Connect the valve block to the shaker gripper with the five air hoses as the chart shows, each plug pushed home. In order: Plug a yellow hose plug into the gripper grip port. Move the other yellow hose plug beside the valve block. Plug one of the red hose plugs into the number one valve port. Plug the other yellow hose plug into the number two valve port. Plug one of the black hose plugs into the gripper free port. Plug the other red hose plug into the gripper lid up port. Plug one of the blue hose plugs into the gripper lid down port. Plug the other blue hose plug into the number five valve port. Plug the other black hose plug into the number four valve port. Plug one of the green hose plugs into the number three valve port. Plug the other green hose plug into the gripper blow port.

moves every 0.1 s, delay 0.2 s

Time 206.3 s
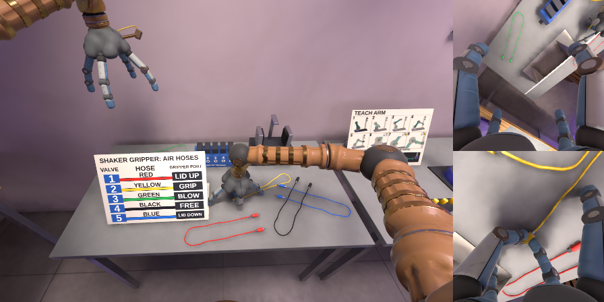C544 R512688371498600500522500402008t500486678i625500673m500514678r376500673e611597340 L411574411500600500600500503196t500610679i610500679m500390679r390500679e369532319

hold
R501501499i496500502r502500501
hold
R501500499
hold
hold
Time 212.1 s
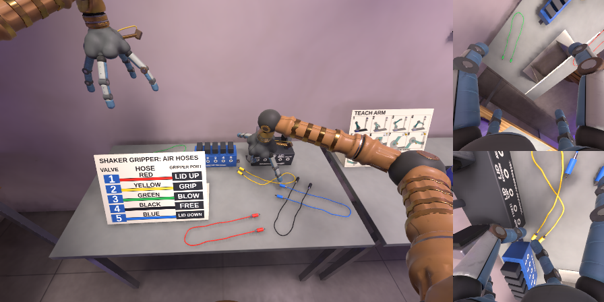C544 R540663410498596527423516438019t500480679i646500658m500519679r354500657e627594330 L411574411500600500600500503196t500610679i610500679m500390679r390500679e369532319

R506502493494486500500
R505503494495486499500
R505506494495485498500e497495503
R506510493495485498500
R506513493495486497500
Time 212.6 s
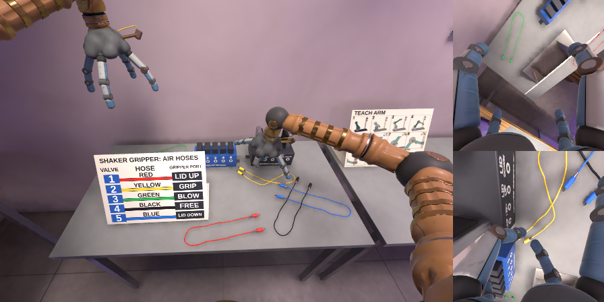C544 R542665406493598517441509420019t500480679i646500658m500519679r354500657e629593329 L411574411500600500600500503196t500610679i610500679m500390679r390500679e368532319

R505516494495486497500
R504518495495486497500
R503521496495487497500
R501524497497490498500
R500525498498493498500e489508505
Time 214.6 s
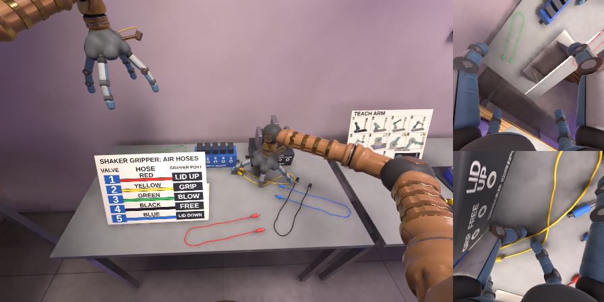C544 R545689401497600501477500403019t500481679i646500658m500519679r354500657e624600331 L411575411500600500600500503196t500610679i610500679m500390679r390500679e368532319

R498500486500506500500
R497500484500507500500
R496500484500507500500
R495500484500508500500t500500499
R494500484500508501500
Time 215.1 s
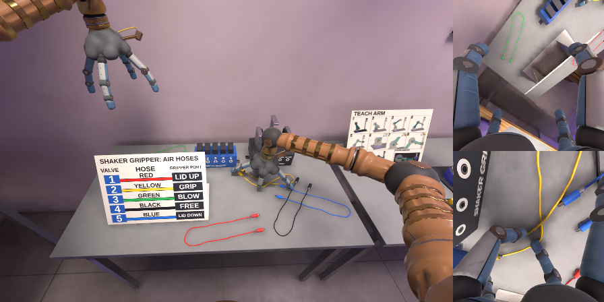C544 R544689395497600502467500406019t500481679i646500658m500519679r354500657e626602329 L411574411500600500600500503196t500610679i610500679m500390679r390500679e368532319

R494500485499509501500
R494500486499511500500
R493500486500511500500t500500501
R493500485500511500500
R493500486500510500500
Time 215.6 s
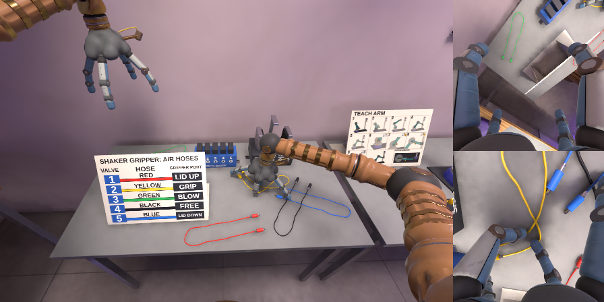C544 R540689387497600502450500413019t500481678i646500658m500519679r354500657e627605326 L411574411500600500600500503196t500610679i610500679m500390679r390500679e368532319

R495500490499508500500t500499500
R497500493499505500500
hold
hold
R500500499
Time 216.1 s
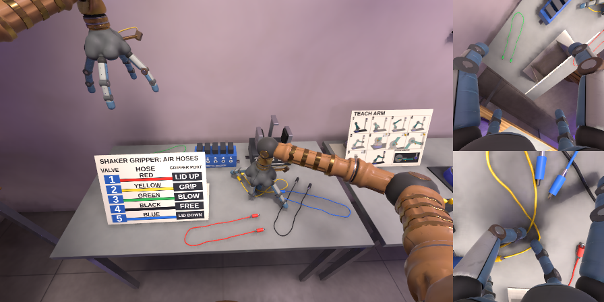C544 R537689382497600502438500422019t500480679i646500658m500519679r354500657e627608324 L411575411500600500600500503196t500610679i610500679m500390679r390500679e368532319

Rt500500501
hold
Rt500499501m500501500
R499501497500501500500t500492500m500507500
R499501494500504500500t500485500m500512500
R498500490499507500500t500480500m500514501
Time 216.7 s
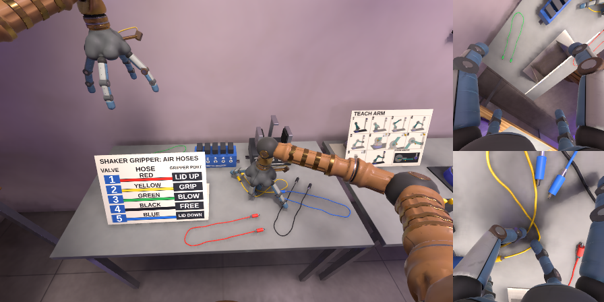C544 R537689382497600502438500422019t500481679i646500658m500519679r354500657e627608325 L411575411500600500600500503196t500610679i610500679m500390679r390500679e368532319

R498500487499510500500t500483500m500510501
R497500485499512499500t500489500
R497500485499512499500m500504500
R496500485499512499500t500497500m500499500
R497500485499512499500t500505499i497500503m500494498r503500503
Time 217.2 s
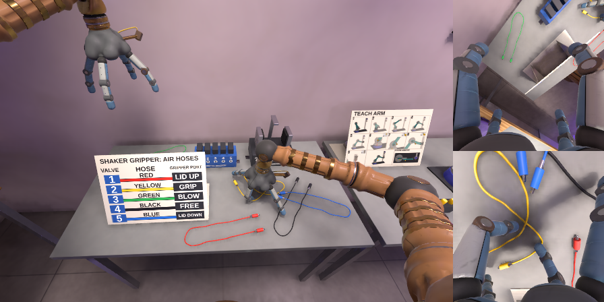C544 R536689376498600502425500434055t500457678i646500658m500532679r354500657e627612322 L411574411500600500600500503196t500610679i610500679m500390679r390500679e368532319

R497500485499512500500t500508498i492500506m500491497r507500506
R497500486499512500500t500508498r507500506
R496500486500512500500i492500506r508500506
R496500486500512500500t500502500i492500506m500497499r508500506
R496500486499512500500t500497502i509500493m500510503r493500494
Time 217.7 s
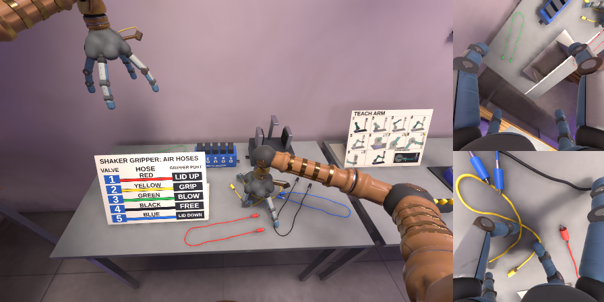C544 R534689369499600500413500451042t500463677i639500663m500525676r359500662e627616320 L411575411500600500600500503196t500610679i610500679m500390679r390500679e368532319

R496500486499512500500t500500502
R497501488500510500500t500497501i510500492m500504502
R498501491500507500500t500501500i499500500m500497500r501500500
R499501494499504500500t500502499i493500506m501493499r508500506
Ri492500506m501495499
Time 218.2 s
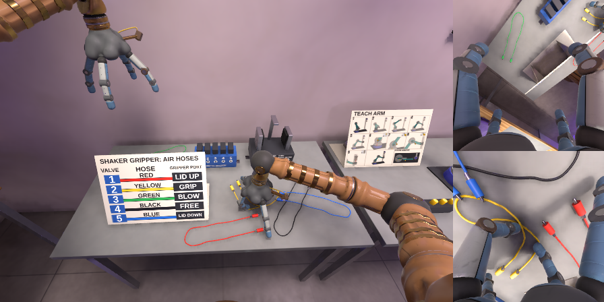C544 R532689363499600501404500472044t500464678i645500658m499528676r356500659e626622317 L411575411500600500600500503196t500610679i610500679m500390679r390500679e368532319

Ri492500506r508500506
R501500499500500500500i492500506m500500501r508500505
Rt500499501i492500505m500502502r507500505
Rt500499502i511500491m500513503r488500491
Rt500498503i514500489m500515503
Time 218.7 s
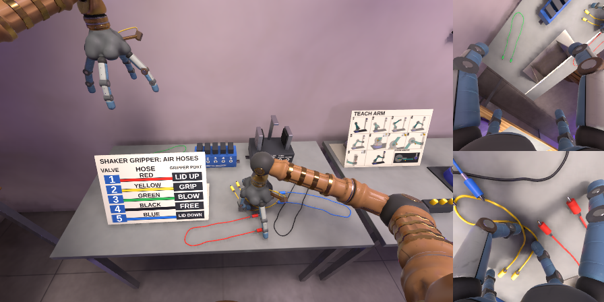C544 R531690361499600500403499476036t500466677i635500667m500522676r366500667e626623316 L411575411500600500600500503196t500610679i610500679m500390679r390500679e368532319

Ri512500491m500515503
Ri505500496m500512503
Rt500497502
Rm500508502
Rt500496501
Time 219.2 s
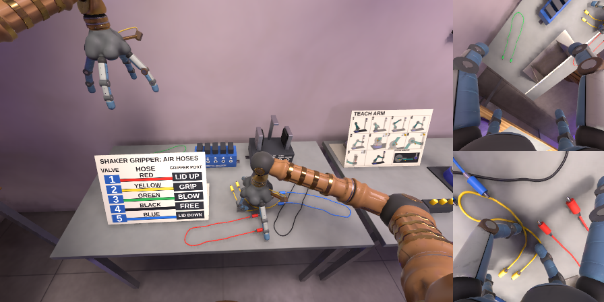C544 R532689362499600500403500476048t500467679i646500658m500534678r355500658e626623316 L411575411500600500600500503196t500610679i610500679m500390679r390500679e368533320

Rt500496501m500506502
R500499499m500505502
R500496500t500496501
R499491501m500503502
R497486503500500499500t500500499m500498501
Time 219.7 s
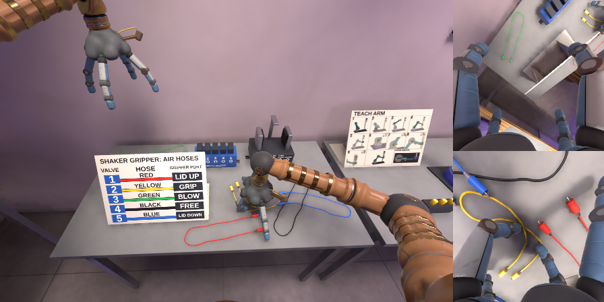C544 R531689362499600500403499476055t500464680i646500657m500539679r355500658e626622317 L411575411500600500600500503196t500610679i610500679m500390679r390500679e368533319

R496483506t500502499m500495499
R493483510500499500500m500494498
R489485513500498500500
R485488516500497500500t500501500
R480491520
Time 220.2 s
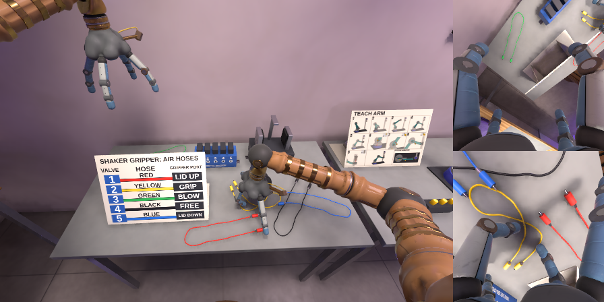C544 R529681366500600500403500475052t500464679i646500657m500536679r355500658e622618323 L411574411500600500600500503196t500610679i610500679m500390679r390500679e368532319

R479494519501498500500
R482496515
R490498509
R497498503
hold
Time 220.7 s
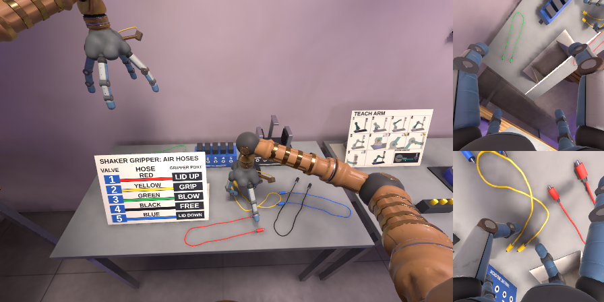C544 R519678374501600500404501471050t500465679i646500657m500535679r355500658e613615330 L411575411500600500600500503196t500610679i610500679m500390679r390500679e369532319

hold
hold
R500500499
hold
R501500499
R501500499
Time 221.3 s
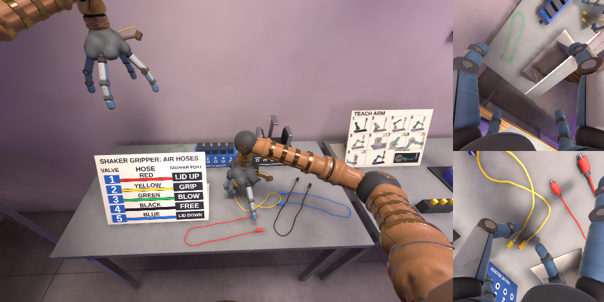C544 R518677376500600500404500471050t500465679i646500657m500535679r355500658e612615331 L411575411500600500600500503196t500610679i610500679m500390679r390500679e368532319

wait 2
Rt500499500m500501500
Rt500487504m500512504
Rt500466507m500532505
Rt500448504m500555503
Rt500447498m500558498
Rt500465495m500541495
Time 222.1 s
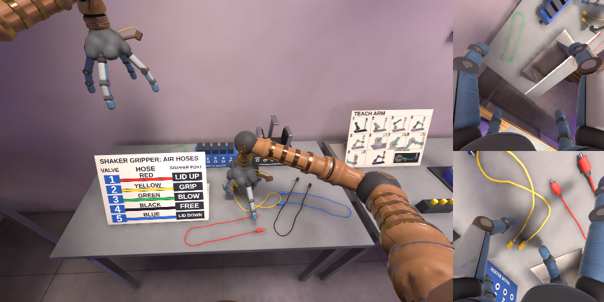C544 R518678376500600500404500471096t500441685i646500657m500556684r355500658e612615331 L411575411500600500600500503196t500610679i610500679m500390679r390500679e368532319

Rt500480495m500523495
Rt500490497m500509497
Rt500495498
Rt500496499
Rt500497499
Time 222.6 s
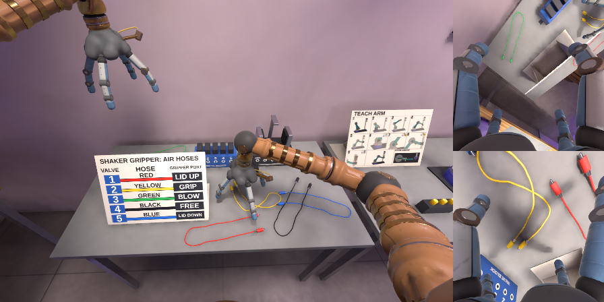C544 R518678376500600500404500471195t500391680i646500657m500609680r355500658e612615331 L411575411500600500600500503196t500610679i610500679m500390679r390500679e368532319

R500500499t500510500m500496500
Rt500514500m500490500
R499501500500499500500m500489500
R497502501t500507499m500490499
R497502502t500505499m500490499
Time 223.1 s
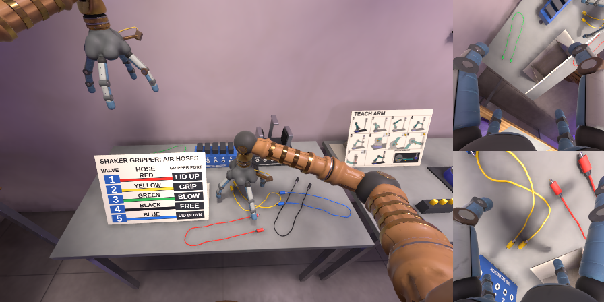C544 R518678376500600500404500471181t500401679i646500657m500601680r355500658e612615331 L411575411500600500600500503196t500610679i610500679m500390679r390500679e368532319

R497502502t500505500m500490500
R498503502t500506500m500488500
R498503501500499500500t500507500m500488500
R497503501t500508500m500489500
R497502501t500508500m500488500
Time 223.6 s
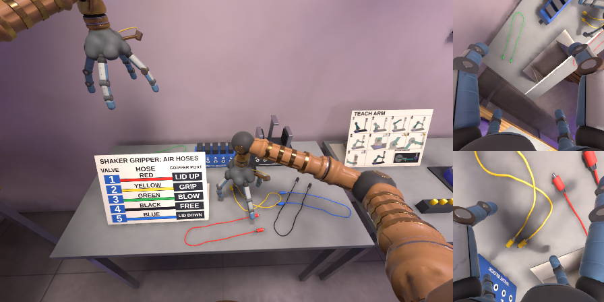C544 R516680377500600500405500470151t500412679i646500657m500582679r355500658e610616332 L411575411500600500600500503196t500610679i610500679m500390679r390500679e369532319

R497502501t500508500m500488500
R497503502500499501500t500508500m500488500
R497503502t500508500m500488500
R497502502t500508500m500488500
R497502502t500508500m500488500
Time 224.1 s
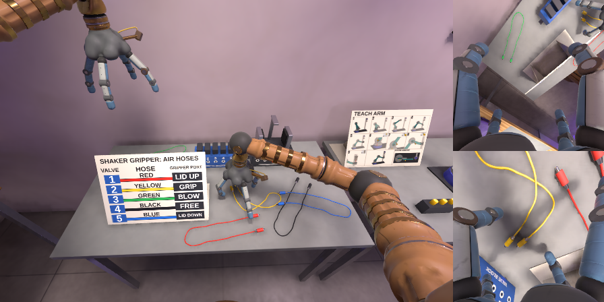C544 R514682378500600500405500469124t500423679i646500657m500567679r355500658e608616333 L411575411500600500600500503196t500610679i610500679m500390679r390500679e369532319

R497502502t500511500m500488500
R497502501500499500500t500512500m500488499e495497504
R497503501t500512500m500488494
R497503501t500512500m500488490
R497502501t500512500m500489487
